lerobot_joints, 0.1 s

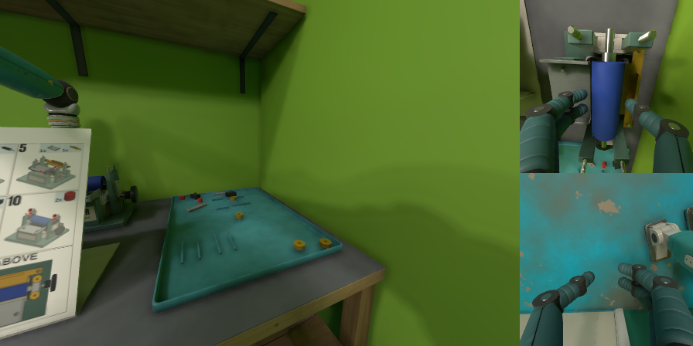R joints -1 34 -76 53 -31 -19 37, -83 -336 347, 0 0 -100, 34 94 0, 33, tips 0 -26 146, 12 24 147, -12 24 147. L joints 115 132 -125 61 -68 78 18, 130 792 931, 1 -1 -100, 33 95 0, 53, tips 0 36 145, 12 -35 147, -12 -35 147. Torso joints 449. Base. Head 46 11. Camera 170 67 1046, 68 70 -19, 72 -70 0
{"right_j1.pos": -1.2, "right_j2.pos": 34.0, "right_j3.pos": -75.6, "right_j4.pos": 53.1, "right_j5.pos": -30.7, "right_j6.pos": -18.6, "right_j7.pos": 37.0, "right_grip.pos": 26, "right_thumb_x.pos": 0.0, "right_thumb_y.pos": -25.5, "right_thumb_z.pos": 145.6, "right_index_x.pos": 11.5, "right_index_y.pos": 24.3, "right_index_z.pos": 146.6, "right_middle_x.pos": -11.5, "right_middle_y.pos": 24.3, "right_middle_z.pos": 146.6, "left_j1.pos": 115.0, "left_j2.pos": 131.8, "left_j3.pos": -125.3, "left_j4.pos": 61.5, "left_j5.pos": -68.5, "left_j6.pos": 77.6, "left_j7.pos": 17.8, "left_grip.pos": 42, "left_thumb_x.pos": 0.0, "left_thumb_y.pos": 35.5, "left_thumb_z.pos": 145.5, "left_index_x.pos": 11.5, "left_index_y.pos": -34.8, "left_index_z.pos": 146.9, "left_middle_x.pos": -11.5, "left_middle_y.pos": -34.6, "left_middle_z.pos": 146.7, "t1.pos": 448.6, "forward.pos": 0.0, "left.pos": 0.0, "turn_left.pos": 0.0, "pan.pos": 45.9, "tilt.pos": 11.0}

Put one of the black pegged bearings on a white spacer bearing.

{"right_j1.pos": -1.3, "right_j2.pos": 33.8, "right_j3.pos": -75.7, "right_j4.pos": 52.7, "right_j5.pos": -30.7, "right_j6.pos": -18.4, "right_j7.pos": 37.0, "right_grip.pos": 26, "right_thumb_x.pos": 0.0, "right_thumb_y.pos": -25.8, "right_thumb_z.pos": 145.7, "right_index_x.pos": 11.5, "right_index_y.pos": 24.5, "right_index_z.pos": 147.1, "right_middle_x.pos": -11.5, "right_middle_y.pos": 24.5, "right_middle_z.pos": 147.1, "left_j1.pos": 114.5, "left_j2.pos": 132.4, "left_j3.pos": -120.1, "left_j4.pos": 61.4, "left_j5.pos": -71.7, "left_j6.pos": 81.9, "left_j7.pos": 18.4, "left_grip.pos": 43, "left_thumb_x.pos": 0.0, "left_thumb_y.pos": 36.4, "left_thumb_z.pos": 145.5, "left_index_x.pos": 11.5, "left_index_y.pos": -35.6, "left_index_z.pos": 146.9, "left_middle_x.pos": -11.5, "left_middle_y.pos": -35.0, "left_middle_z.pos": 146.7, "t1.pos": 449.5, "forward.pos": -0.1, "left.pos": 0.0, "turn_left.pos": 0.0, "pan.pos": 45.9, "tilt.pos": 10.9}
